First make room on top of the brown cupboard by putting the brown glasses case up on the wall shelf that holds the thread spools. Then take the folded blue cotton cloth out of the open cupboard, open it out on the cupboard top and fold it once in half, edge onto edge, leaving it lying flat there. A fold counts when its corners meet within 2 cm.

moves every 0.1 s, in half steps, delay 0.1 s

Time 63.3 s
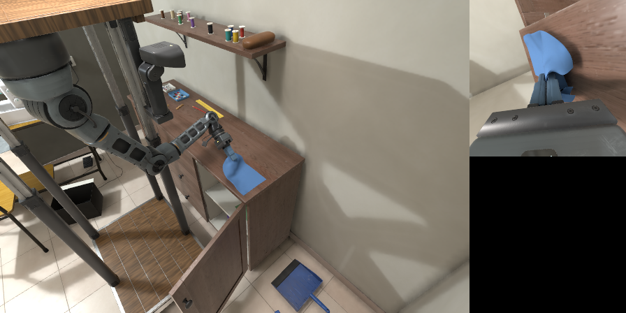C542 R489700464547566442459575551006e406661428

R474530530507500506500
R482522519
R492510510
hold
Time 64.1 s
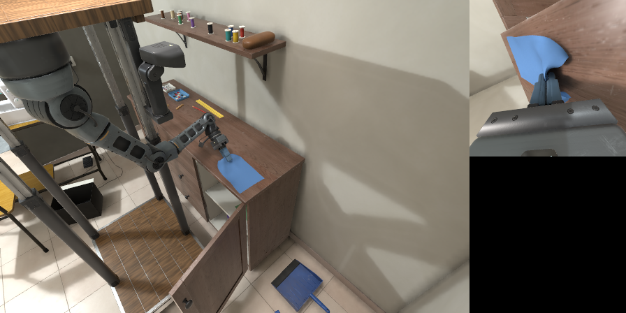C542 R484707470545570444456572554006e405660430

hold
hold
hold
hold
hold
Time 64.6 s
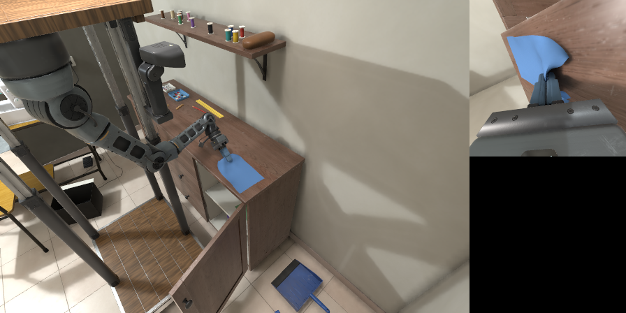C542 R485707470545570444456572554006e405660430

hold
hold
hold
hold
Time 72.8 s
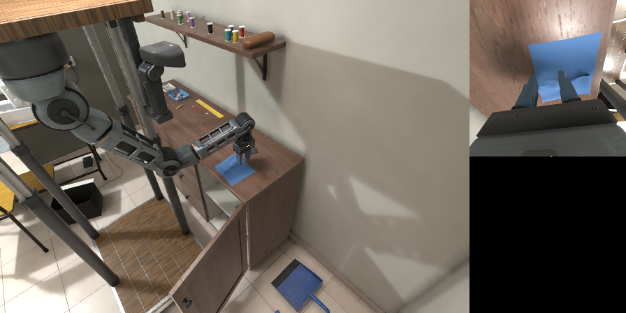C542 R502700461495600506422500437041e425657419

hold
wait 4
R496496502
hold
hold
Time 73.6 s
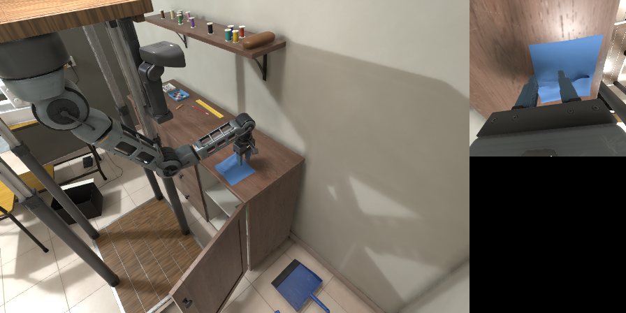C542 R502700461495600506422500437041e425657419

hold
R495496494497504497521
R492498488493512494500
R490500483490518492500
R488502479487524491500
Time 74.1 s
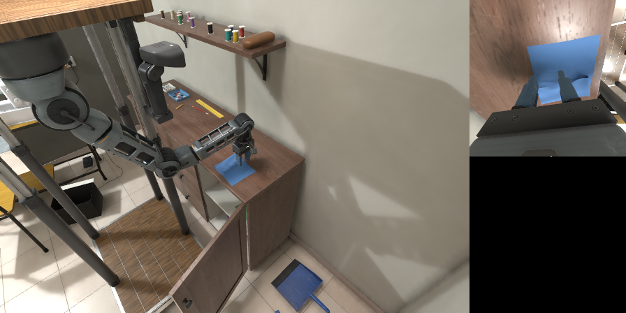C542 R502700460498600503419500441047e423658418

R486506474487526491500
R484510474485526491500
R483520473485524491500
R482526475486520493500
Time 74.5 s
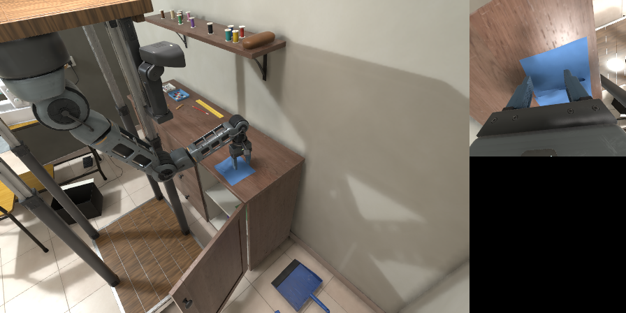C542 R499703454503600493410500457062e418661416

R486526480491514495500e480510496
R491520489495506498500
R494510496
hold
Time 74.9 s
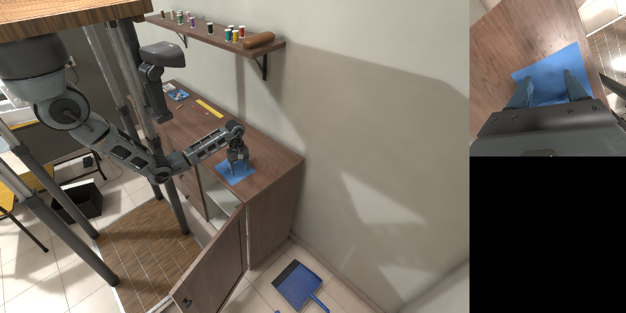C542 R497708451505599487406500465062e416662415

hold
hold
R498498501
R498504501
R498508501
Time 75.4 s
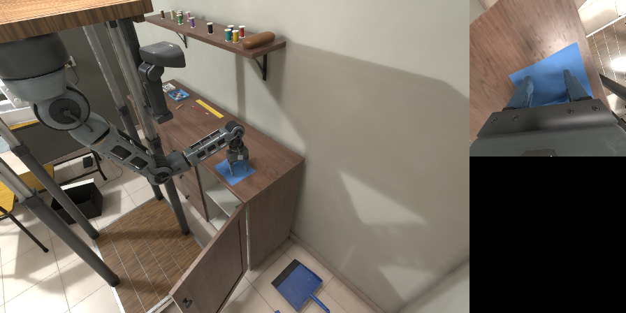C542 R497709451505599486407500464062e416662415

R496508500
R496508500
R497508499
R497496499
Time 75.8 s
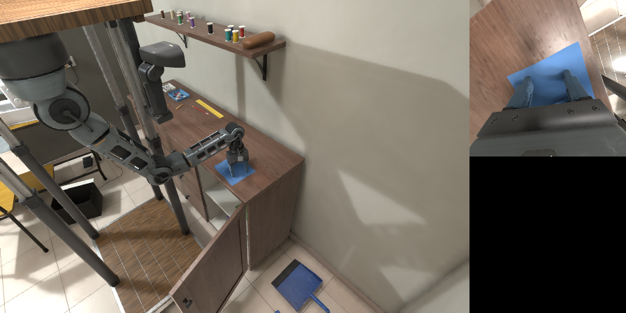C542 R497710451505599487407500465062e416662415

hold
hold
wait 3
R498500501500502500500
R499502503
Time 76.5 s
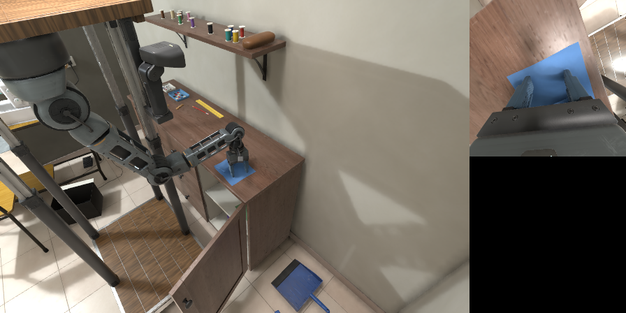C542 R497710451505599487406500465062e416662415

R500502504502494499500
R502502508500482500500
R503502512500472500500
R507502515500464500500
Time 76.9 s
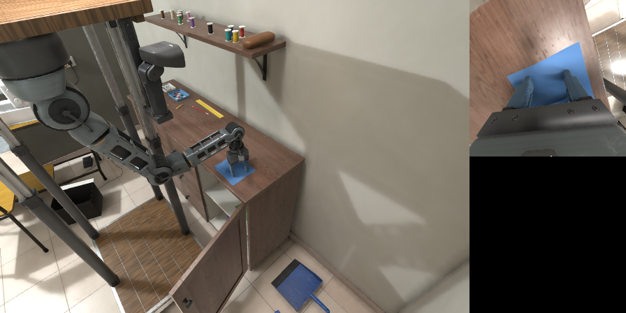C542 R498710452506599488411500455062e416662415

R505502515500462500500
R505502515500460500500
R502502514500460500500
R501502513500460500500
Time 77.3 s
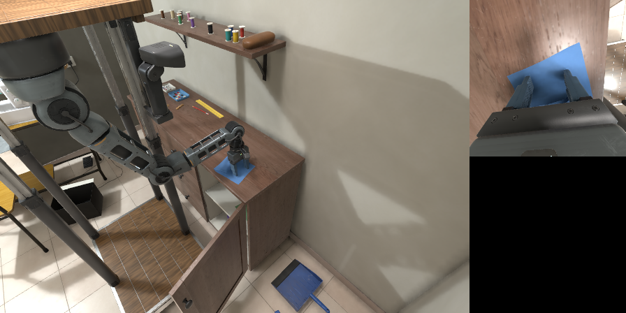C542 R499710455510599490426500433062e417662414

R501502513500460500500
R499502512500460500500
R498502510500460500500
R496502511500460500500
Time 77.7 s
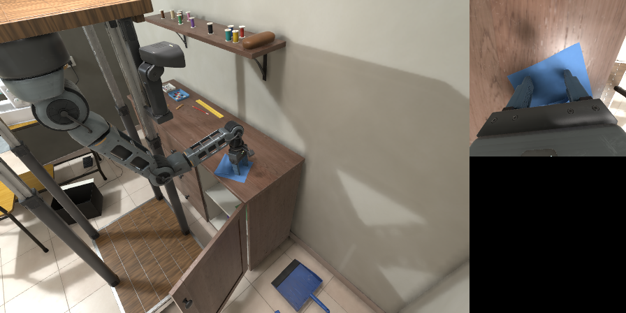C542 R500710457512599493448500415062e417662413

R494502511500460500500
R493502508500460500500
R492502506500460500500
R489502505500460500500e488506497
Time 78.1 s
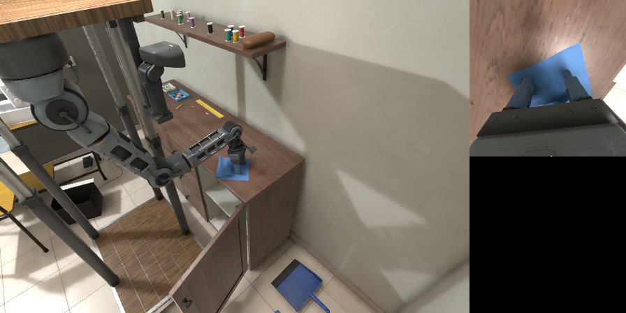C542 R499710459513599497474500404062e416663411

R485502505500460500500
R480502505500460500500
R476502500500460500500
R467502495500462500500
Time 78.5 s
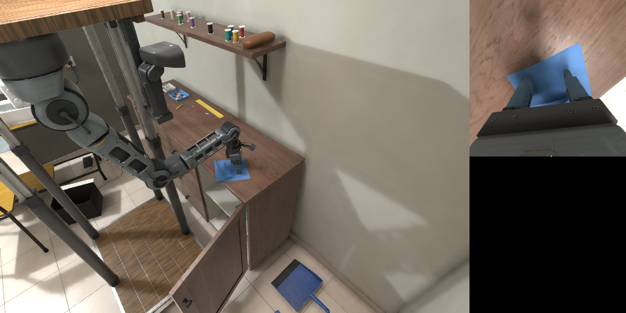C542 R496710460514599501501500400062e413664410

R452502487500464500500
R439502477500468500500
R438502471500476500500
R446502468500486500500
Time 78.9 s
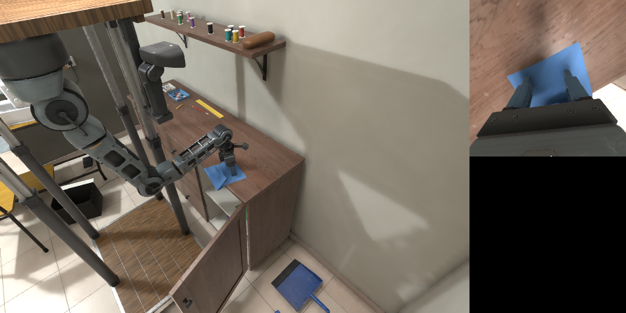C542 R486710456514599504523500403062e405668403

R456502472
R468502477
R482502489
hold
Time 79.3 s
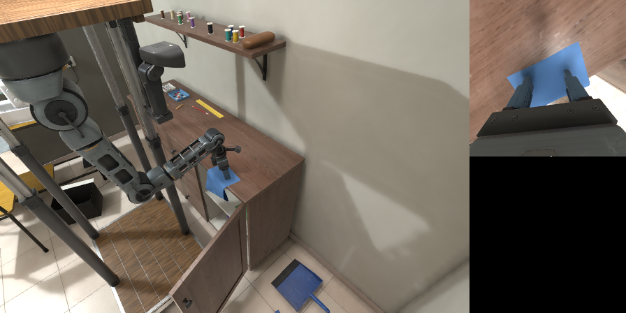C542 R480710451514599504526500403062e399670399

R496502500
hold
hold
hold
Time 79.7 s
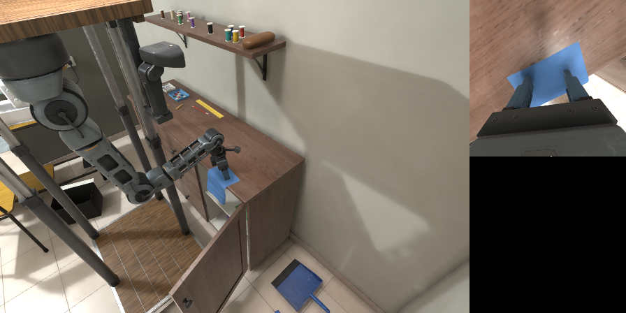C542 R479710451514599504526500403062e399670399

hold
hold
hold
hold
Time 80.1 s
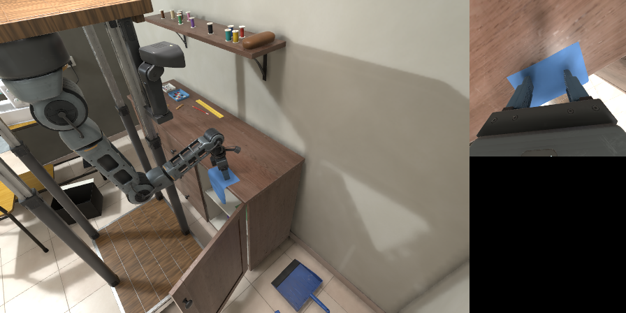C542 R479710451514599504526500403062e399670399

hold
hold
hold
R508504512500498500500
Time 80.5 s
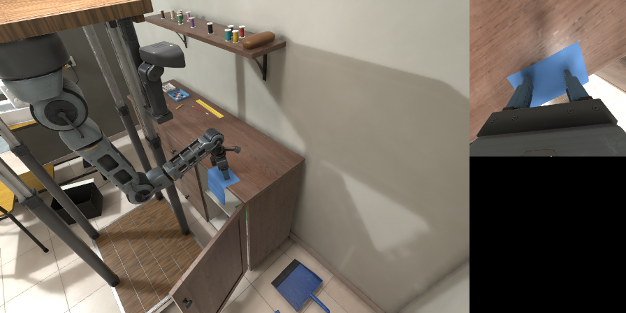C542 R479710451514599504526500403062e399670399

R523506527498496501500
R540508545
R550506556
R555506563
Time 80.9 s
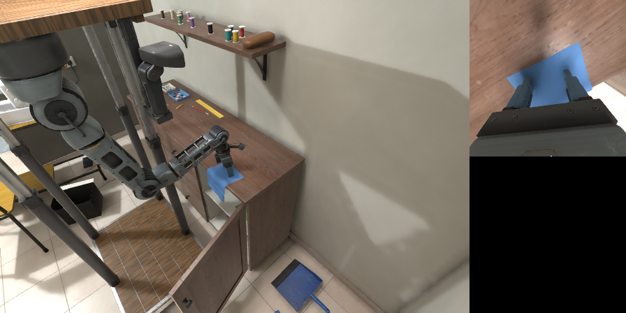C542 R487711459512599504527500404062e407667405

R556506565499502498500e556472551
R556506565499506498500e554468555
R556506565501510497500
R557506562501518497500
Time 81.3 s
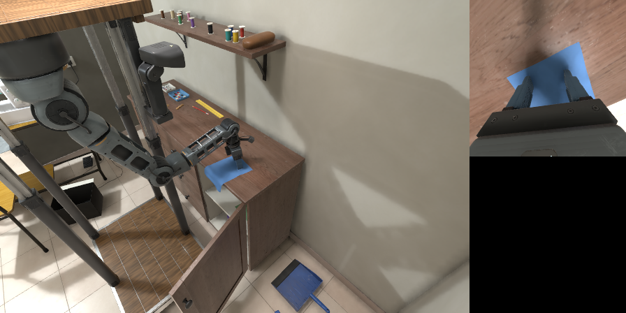C542 R499710472512599503524500403062e420660416

R554506556499524498500
R546506543499532498500
R536506525501536497500
R523506507499540498500
